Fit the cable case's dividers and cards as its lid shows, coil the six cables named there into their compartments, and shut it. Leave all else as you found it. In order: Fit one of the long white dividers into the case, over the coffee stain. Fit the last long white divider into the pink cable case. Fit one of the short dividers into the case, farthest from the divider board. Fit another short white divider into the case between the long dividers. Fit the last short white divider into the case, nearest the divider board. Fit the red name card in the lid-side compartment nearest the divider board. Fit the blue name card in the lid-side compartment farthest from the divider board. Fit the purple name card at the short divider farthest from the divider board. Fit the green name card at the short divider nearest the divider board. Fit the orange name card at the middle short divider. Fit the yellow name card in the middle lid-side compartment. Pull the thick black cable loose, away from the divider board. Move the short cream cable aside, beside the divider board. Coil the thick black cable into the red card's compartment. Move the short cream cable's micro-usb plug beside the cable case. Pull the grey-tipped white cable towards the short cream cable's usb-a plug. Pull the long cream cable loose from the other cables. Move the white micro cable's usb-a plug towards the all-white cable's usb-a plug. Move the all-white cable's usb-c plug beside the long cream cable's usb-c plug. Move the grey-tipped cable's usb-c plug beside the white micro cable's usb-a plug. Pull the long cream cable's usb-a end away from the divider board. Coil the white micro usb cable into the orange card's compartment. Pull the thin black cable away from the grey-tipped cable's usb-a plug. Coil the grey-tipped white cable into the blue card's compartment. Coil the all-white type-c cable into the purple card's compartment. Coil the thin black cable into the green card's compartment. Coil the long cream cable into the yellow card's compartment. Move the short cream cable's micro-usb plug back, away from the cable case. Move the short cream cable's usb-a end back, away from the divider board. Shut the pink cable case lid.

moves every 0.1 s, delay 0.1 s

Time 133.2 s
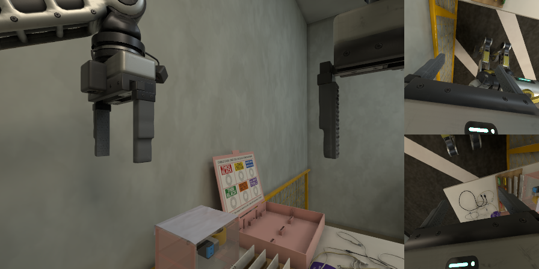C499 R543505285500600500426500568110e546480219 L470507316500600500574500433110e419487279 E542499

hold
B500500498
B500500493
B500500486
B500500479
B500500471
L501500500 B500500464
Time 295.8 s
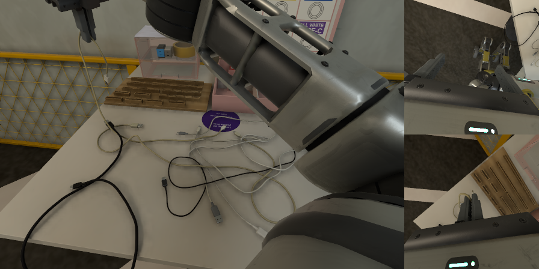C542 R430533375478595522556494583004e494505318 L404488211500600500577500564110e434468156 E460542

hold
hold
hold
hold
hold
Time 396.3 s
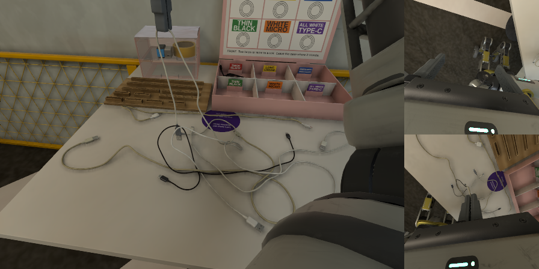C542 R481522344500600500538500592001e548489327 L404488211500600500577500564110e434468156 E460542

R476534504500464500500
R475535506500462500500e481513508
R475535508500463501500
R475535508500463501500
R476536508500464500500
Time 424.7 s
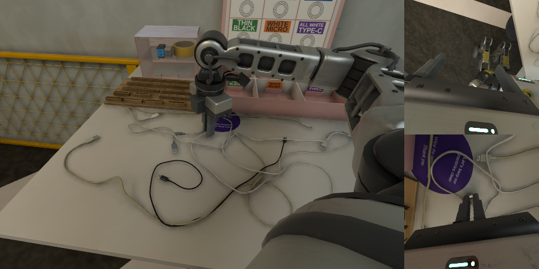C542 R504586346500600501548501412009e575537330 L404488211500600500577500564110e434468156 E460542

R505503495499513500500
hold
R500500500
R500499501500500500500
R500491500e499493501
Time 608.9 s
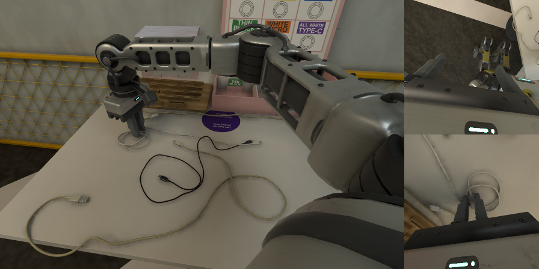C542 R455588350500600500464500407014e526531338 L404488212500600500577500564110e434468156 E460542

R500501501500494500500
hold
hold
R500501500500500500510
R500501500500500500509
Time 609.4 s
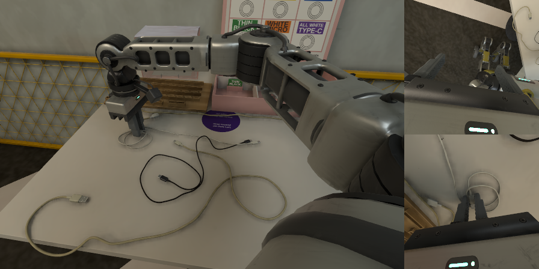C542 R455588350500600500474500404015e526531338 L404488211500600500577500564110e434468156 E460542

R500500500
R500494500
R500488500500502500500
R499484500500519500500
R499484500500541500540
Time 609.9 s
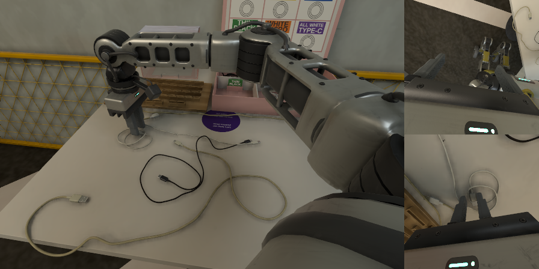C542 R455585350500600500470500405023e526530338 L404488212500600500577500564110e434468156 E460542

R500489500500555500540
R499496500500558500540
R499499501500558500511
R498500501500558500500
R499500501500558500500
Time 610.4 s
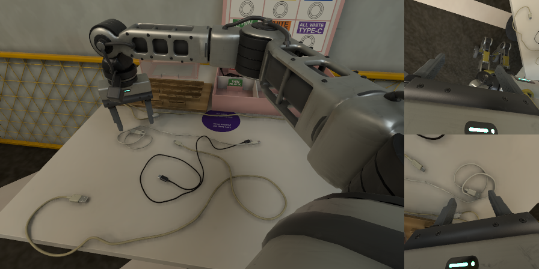C542 R454581350500600500404500473070e525528338 L404488212500600500577500564110e434468156 E460542

R499500501500558500500
R499500501500558500500
R498500501500558500500
R498500501500559500500
R499500501500559500500
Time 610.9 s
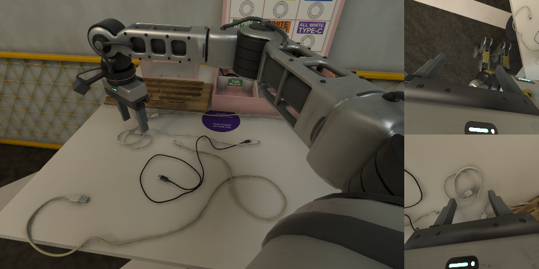C542 R453581351500600500429500571070e524528337 L404488212500600500577500564110e434468156 E460542

R499500501500558500500
R499500501500558500500
R498500501500558501500
R498500501500558501500
R499500501500558500500
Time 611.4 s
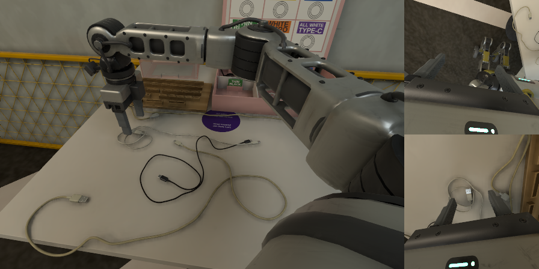C542 R453581352500600500528500596070e524529337 L404488212500600500577500564110e434468156 E460542

R499500501499558500500
R498499501500558500500
R498499501500558500500e499495499
R498500501500558500500
R499500501499558500500
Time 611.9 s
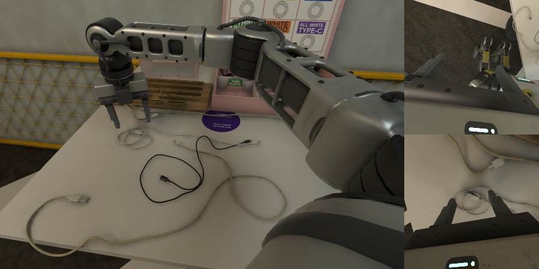C542 R452581352500600500597500523070e523528337 L404488212500600500577500564110e434468156 E460542

R499500501499558500500
R499499501500559500500
R499500501500559499500
R499500501500558499500
R499500501500558500500
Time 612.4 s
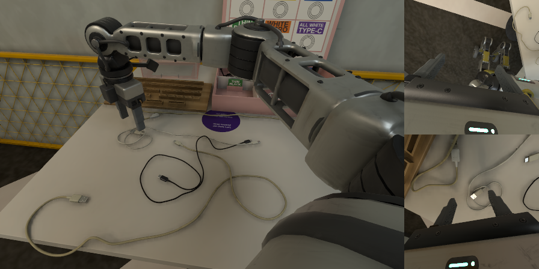C542 R451581353500600500567500426070e522528337 L404488212500600500577500564110e434468156 E460542

R499499501500556500500
R499500501500539500500
R499500500500517500500
hold
hold
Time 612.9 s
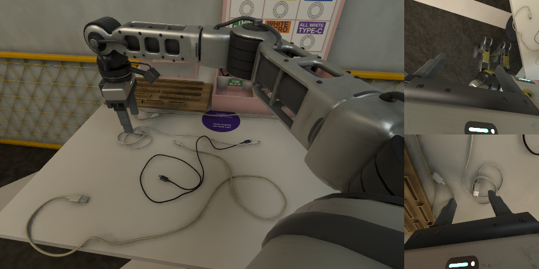C542 R451581353500600500506500400070e521528337 L404488212500600500577500564110e434468156 E460542

R506508498499499500483
R510516496
R508519498500500500500
R503516499
R501509500
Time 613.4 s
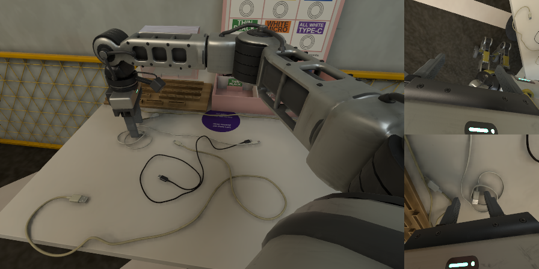C542 R453587352500600500506500400053e524530337 L404488212500600500577500564110e434468156 E460542

R500504500500500500460
R499500500500500500460
R500500500500500500477
hold
hold
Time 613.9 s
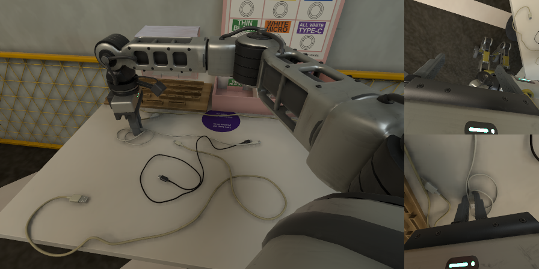C542 R454588352500600500506500400014e524532337 L404488212500600500577500564110e434468156 E460542

hold
R500501500
hold
hold
hold
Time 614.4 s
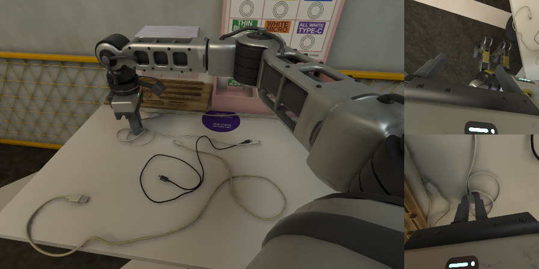C542 R454588352500600500506500400014e524532337 L404488212500600500577500564110e434468156 E460542

hold
hold
hold
hold
hold
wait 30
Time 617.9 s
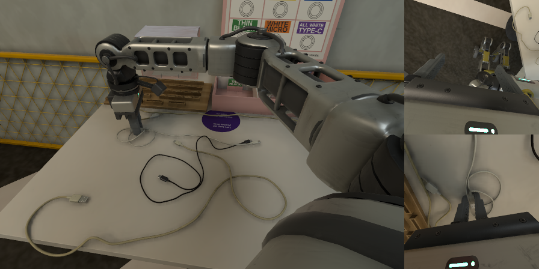C542 R454588352500600500506500400014e524532337 L404488212500600500577500564110e434468156 E460542

hold
hold
hold
hold
hold
hold
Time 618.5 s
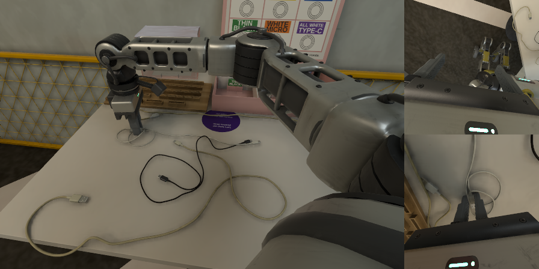C542 R454588352500600500506500400014e524532337 L404488212500600500577500564110e434468156 E460542

hold
R501498500
R506487500500500502500
R512472499500500504500
R520455499500500507500
R525445499500500508500
R528440499500500509500
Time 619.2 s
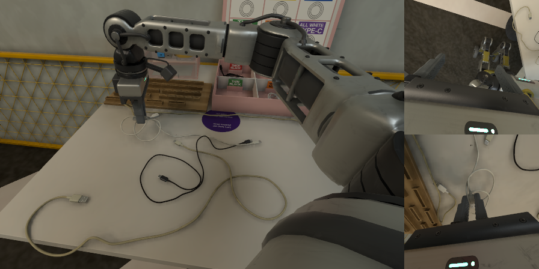C542 R460574352492600500506501400014e533528339 L404488212500600500577500564110e434468156 E460542

R529440498500500508500
R533441498499500508500
R536443498499500508500
R540446498500500507500
R543449498500500506500e533486490
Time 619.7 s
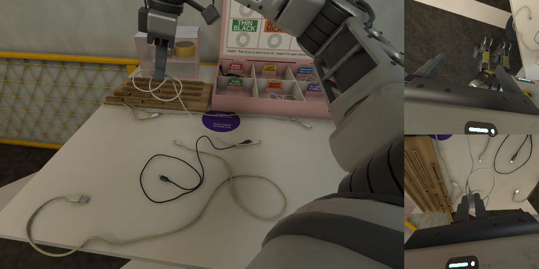C542 R477543351477597500506502400014e553519337 L404488212500600500577500564110e434468156 E460542

R545450498500500505500e534485487
R546451498500500505500e532484485
R547452498500500505500e529483484
R543451499500499505500e525481483
R527450502501498507500e514476485
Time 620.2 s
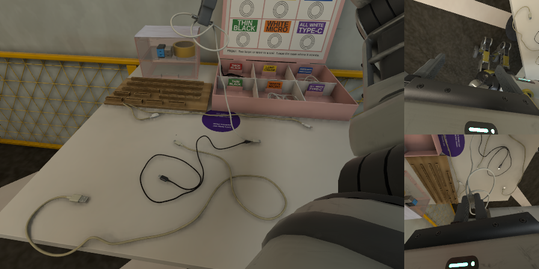C542 R501516350467594500506502400014e570511330 L404488212500600500577500564110e434468156 E460542

R505451506502497510500e499475491
R474460511503496512500e482477500
R449473515503494511500
R437494513504492508500
R436513508505491505500
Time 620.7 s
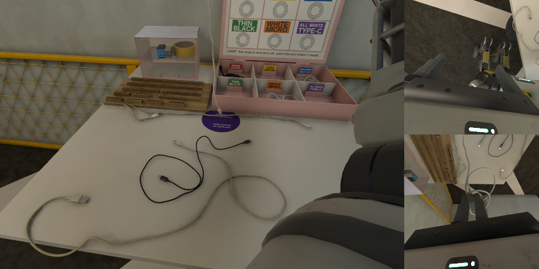C542 R492496354451587500514508401014e567499327 L404488212500600500577500564110e434468156 E460542

R441530503506490501500
R445541500506490498500
R448546498506489496500
R449546497506489496500
R450547496506489496500
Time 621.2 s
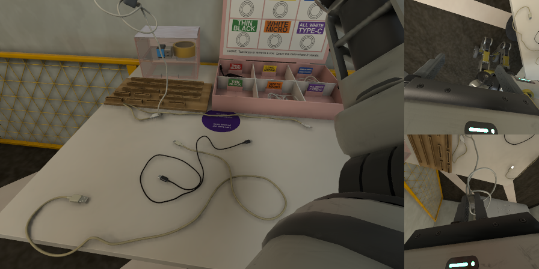C542 R462515355452588499532517407014e550500333 L404488212500600500577500564110e434468155 E460542

R454544497506490496500
R471528498504494498500
hold
hold
R501499500500500500500
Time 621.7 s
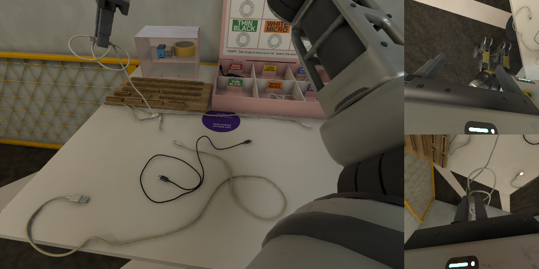C542 R447529354456590500544521413014e536504335 L404488212500600500577500564110e434468156 E460542

R499501500
R487515498502496498500
R471536496505492495500
R461551493507489493500e461511498
R461555491508487493500e460514496
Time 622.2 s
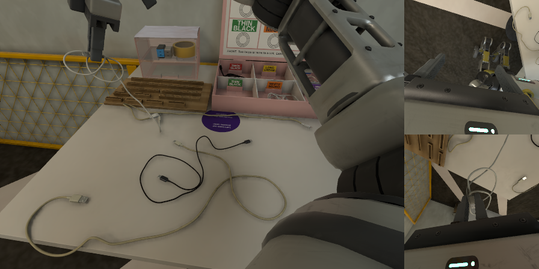C542 R439539353461592501552523417014e530506335 L404488212500600500577500564110e434468155 E460542

R463556491509486493500e459516493
R464557491509486493500
R464557490509487492500
R465557490509487492500
R469552489509482492500
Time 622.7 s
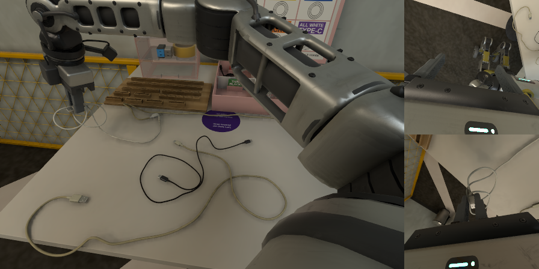C542 R419569348473596507574525437014e507515330 L404488212500600500577500564110e434468156 E460542

R474545488509475492500
R486530486508464491500
R499515484506452489500
R510504483503446488500
R515501481501444487500
